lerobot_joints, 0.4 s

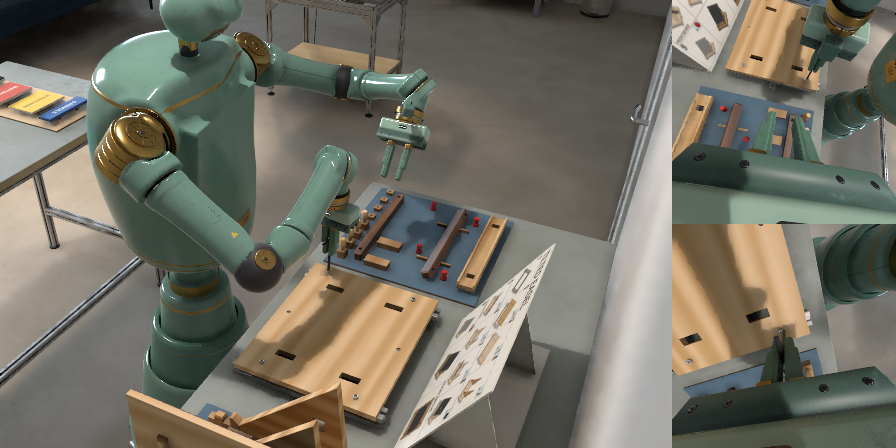R joints 58 10 -71 106 115 -142 -118, 355 0 110, -3 -2 -100, -98 21 3, 4. L joints 54 51 -42 105 133 -103 -20, 440 184 221, -7 -64 -77, -99 10 0, 24. Torso joints 393. Base. Camera 753 -1193 1037, -25 79 -56, 95 32 2
{"right_j1.pos": 58.5, "right_j2.pos": 10.1, "right_j3.pos": -70.5, "right_j4.pos": 105.7, "right_j5.pos": 114.7, "right_j6.pos": -142.1, "right_j7.pos": -117.9, "right_grip.pos": 4, "left_j1.pos": 54.3, "left_j2.pos": 50.9, "left_j3.pos": -42.0, "left_j4.pos": 104.6, "left_j5.pos": 133.5, "left_j6.pos": -102.5, "left_j7.pos": -20.2, "left_grip.pos": 22, "t1.pos": 392.8, "forward.pos": 0.0, "left.pos": 0.0, "turn_left.pos": 0.0}

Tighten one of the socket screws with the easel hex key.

{"right_j1.pos": 57.7, "right_j2.pos": 10.0, "right_j3.pos": -70.4, "right_j4.pos": 105.5, "right_j5.pos": 113.7, "right_j6.pos": -142.0, "right_j7.pos": -118.5, "right_grip.pos": 0, "left_j1.pos": 54.3, "left_j2.pos": 51.0, "left_j3.pos": -42.0, "left_j4.pos": 104.6, "left_j5.pos": 133.5, "left_j6.pos": -102.5, "left_j7.pos": -20.2, "left_grip.pos": 22, "t1.pos": 392.8, "forward.pos": 0.0, "left.pos": 0.2, "turn_left.pos": 0.0}
